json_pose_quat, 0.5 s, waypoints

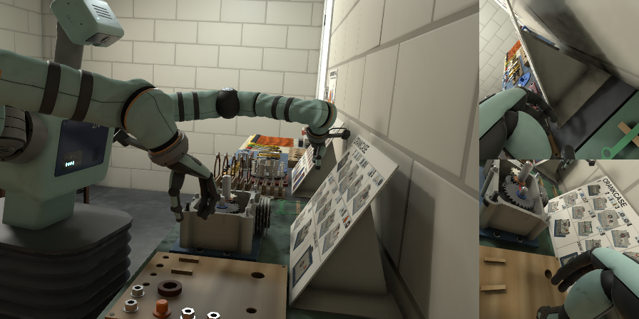R 483 -219 1015, 0 0 -100, 59 80 0, 30, tips 13 18 104, 17 60 105, 3 61 105. L 630 440 986, 0 0 -100, 15 -99 -1, 21, tips 13 -16 91, 14 -63 92, 5 -36 62. Camera 742 -872 1241, -26 95 -18, 96 28 6
{"right": {"position": [0.483, -0.219, 1.015], "rotation": [0.002, 0.313, 0.950, 0.001], "gripper": 0.030, "thumb": [0.013, 0.018, 0.104], "index": [0.017, 0.060, 0.105], "middle": [0.003, 0.061, 0.105]}, "left": {"position": [0.630, 0.440, 0.986], "rotation": [0.003, -0.997, -0.076, 0.000], "gripper": 0.021, "thumb": [0.013, -0.016, 0.091], "index": [0.014, -0.063, 0.092], "middle": [0.005, -0.036, 0.062]}}

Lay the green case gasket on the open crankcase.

{"right": {"position": [0.482, -0.217, 1.014], "gripper": 0.029}, "left": {"position": [0.630, 0.439, 0.869], "rotation": [-0.003, -0.997, -0.076, 0.000], "thumb": [0.014, -0.016, 0.091]}}
